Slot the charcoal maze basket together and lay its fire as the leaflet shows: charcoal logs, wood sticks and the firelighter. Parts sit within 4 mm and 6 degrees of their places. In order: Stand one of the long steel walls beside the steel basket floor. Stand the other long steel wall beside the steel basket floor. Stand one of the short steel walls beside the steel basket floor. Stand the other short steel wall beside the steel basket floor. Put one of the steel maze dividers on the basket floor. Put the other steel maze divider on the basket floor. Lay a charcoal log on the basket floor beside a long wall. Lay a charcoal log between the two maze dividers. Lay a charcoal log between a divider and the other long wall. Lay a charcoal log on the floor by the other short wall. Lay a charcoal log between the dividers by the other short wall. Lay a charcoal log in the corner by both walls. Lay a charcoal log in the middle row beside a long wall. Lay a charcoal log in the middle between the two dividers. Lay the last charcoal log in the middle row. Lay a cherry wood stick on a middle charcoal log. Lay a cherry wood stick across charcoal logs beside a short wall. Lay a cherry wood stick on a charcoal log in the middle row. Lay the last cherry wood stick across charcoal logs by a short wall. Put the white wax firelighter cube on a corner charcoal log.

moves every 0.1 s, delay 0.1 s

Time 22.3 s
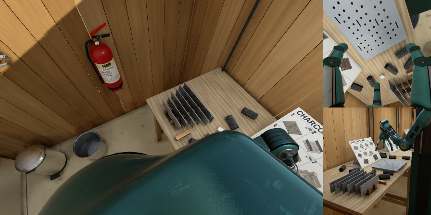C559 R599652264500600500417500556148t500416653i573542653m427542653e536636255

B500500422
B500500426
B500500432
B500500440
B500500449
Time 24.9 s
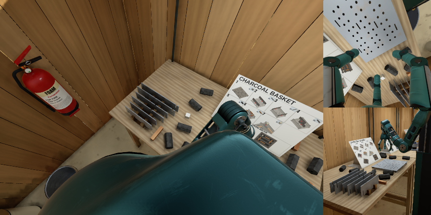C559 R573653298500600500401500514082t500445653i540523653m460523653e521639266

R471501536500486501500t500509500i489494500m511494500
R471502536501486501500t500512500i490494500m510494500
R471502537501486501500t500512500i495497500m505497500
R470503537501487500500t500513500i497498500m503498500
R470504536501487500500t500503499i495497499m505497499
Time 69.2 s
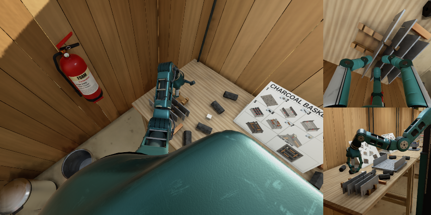C559 R524667372500600500426500433028t500478652i519511653m481511652e503625296

hold
hold
hold
R499503501
R500506499
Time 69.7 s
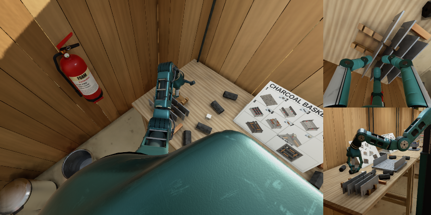C559 R524667372500600500426500433028t500478652i519511653m481511652e503625296

R501512497
R501517497
R500521498500499500500
R500523499
R500522499
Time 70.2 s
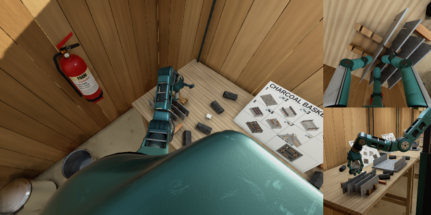C559 R524675372500600500427500432028t500478652i519511653m481511652e502627295

R500519499
R500515499
R499511499
R499507500
R499504500
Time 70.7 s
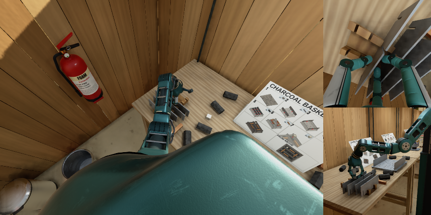C559 R523684371500600500427500432028t500478652i519511653m481511652e502628294

R500502500
hold
hold
hold
Rt500505500i495497500m504498500
hold
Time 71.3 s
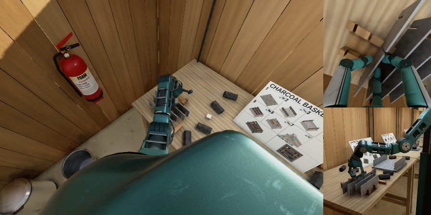C559 R523684371500600500427500432028t500478652i519511653m481511652e502628293

Rt500505500m504498500
Rt500505500i495497500m504498500
Rt500505500i495497500m504498500
Rt500505500i495497500m504498500
Rt500505500i495497500m504498500
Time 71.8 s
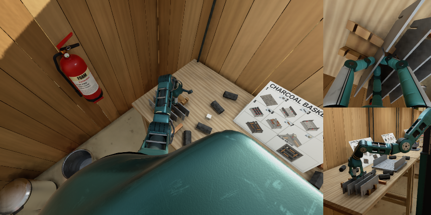C559 R523684371500600500427500432012t500486653i511507653m487508652e502628293

Rt500501500i495497499m504498500
Ri494497499m504498500
Rt500500499i494497499m505497500
Rm505497500
Rt500501499m505497500
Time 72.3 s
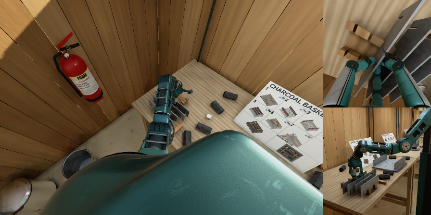C559 R523684371500600500427500432004t500486653i507504654m492505653e502628293

Rt500510495i488493492m510494493
Rt500519490i478487483m520488484
Rt500525485i470483474m527484475
R500498501m526485477
R500497501t500523486
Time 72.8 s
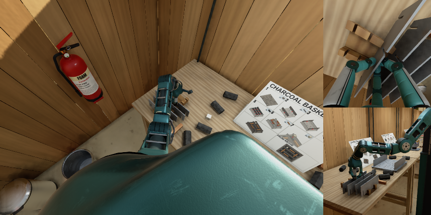C559 R523685371500600500427500432000t500488652i505503653m494503652e502628293

R500494501
R500490500
R500486500
R500484499
R500479499
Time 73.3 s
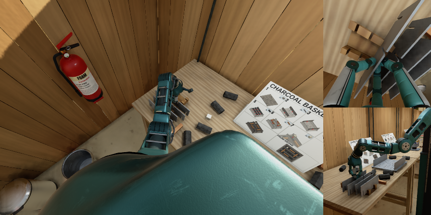C559 R523680371500600500427500432000t500488652i505503653m494503652e502628293

R500476499
R500473500
R500471500
R501469499
R503469496500501500500
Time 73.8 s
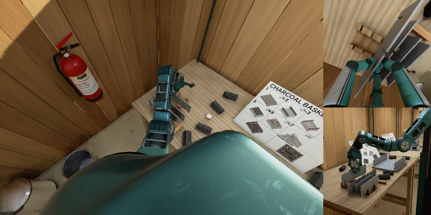C559 R524667371500600500427500432000t500488652i505503653m495503652e503626295

R508473491500503500500
R513478485499505500500
R519485479499507500500
R525491473500509500500
R529495469500510500500
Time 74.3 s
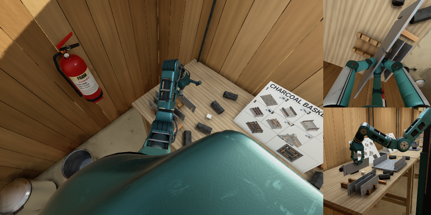C559 R531658362500600500420500440000t500488652i505503653m495503652e506628293

R530497468500510500500
R530497468500510500500
R530498467499511500500
R530498468499511499500
R529498468500511499500
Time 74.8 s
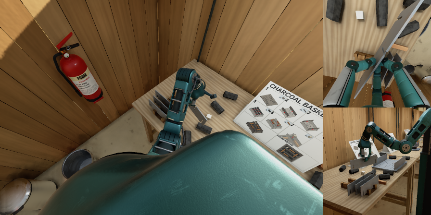C559 R547657346500600500410500456000t500488652i505503653m495503652e512633284

R529498468500510500500
R529498468500510500500
R530498468499510500500
R530498467499511500500
R530498467500511500500
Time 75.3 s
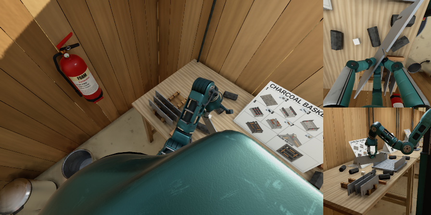C559 R563657329499600500403499474000t500489652i505503653m495503652e518636277

R529498467500510499500
R523498475500508499500
R511498487
hold
hold
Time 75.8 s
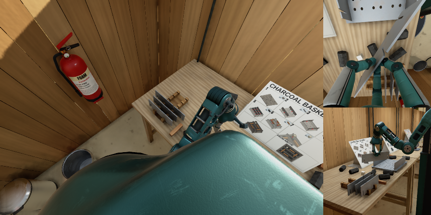C559 R572657319500600500401500485000t500489652i505503653m495503652e521637273

hold
hold
R513498486500505500500
R526498473500509500500
R532498466500511500500
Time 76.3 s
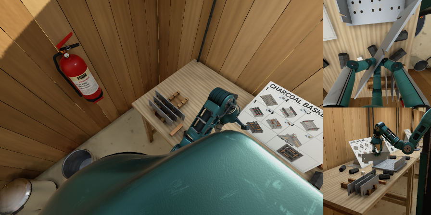C559 R577657313500600500400500491000t500489652i505503653m495503651e523637270

R530499467500512499500
R529499467500513499500
R527500468499513499500
R528499468499513499500
R528499467500513499500
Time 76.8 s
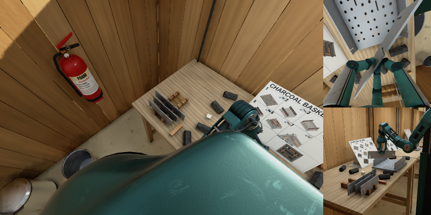C559 R592658297500600500401500514000t500489652i505503653m495503651e530636265

R529499466500514499500
R529499466499514499500
R529499466499514499500
R528499467500513499500
R528500466500513499500
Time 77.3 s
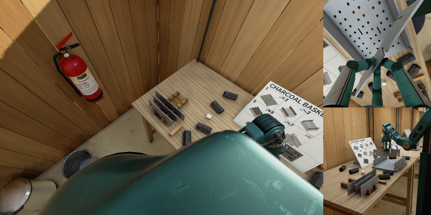C559 R607659279501600499407501538000t500489652i505503653m495503651e538633260

R528499467500514499500
R528499466499514499500
R528499466499513499500
R528499467500513499500
R528499467500514499500
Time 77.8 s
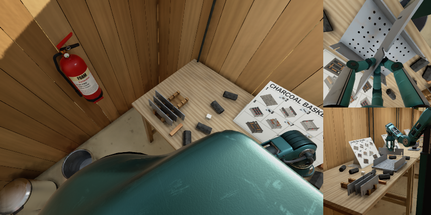C559 R622660261501600499419502559000t500489652i505503653m495503651e548628255

R527499469499513499500
R525501470499511499500
R522503474500508499500
R518504478500506499500
R513504484500504499500
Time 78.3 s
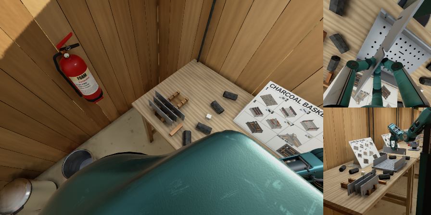C559 R634662247501600499431502573000t500489652i505503653m495503651e558620250

R509503488
R505502493
R503500496
R501499498
hold
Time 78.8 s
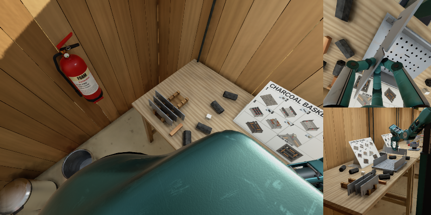C559 R638664243502600498433502574000t500489652i505503653m495503651e560618248

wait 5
R499498500
hold
hold
hold
R500499500499500501500
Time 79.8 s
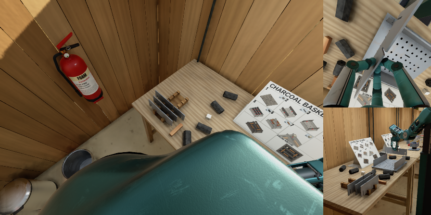C559 R638664243502600498433502574000t500489652i505503653m495503651e560618248

R500500500
R501500500500500501500
R501500500500500502500
R502500500500500502500
R501500500
